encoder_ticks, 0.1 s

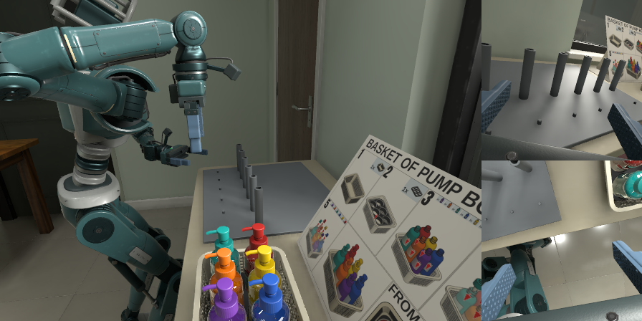R joints 70 142 -53 128 -63 98 22, 125 -487 1092, 0 0 -100, -49 -87 0, 110. L joints 37 27 -100 125 -55 -42 -93, 278 -124 919, 51 -86 0, -86 -51 0, 110. Torso joints 382. Base. Camera -114 -1010 1241, 52 78 -34, 82 -57 -4
2844,3661,1441,3501,1333,3168,2303,110,2472,2353,913,3468,1418,1565,990,110,382,0,0,2048

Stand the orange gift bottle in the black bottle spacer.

done
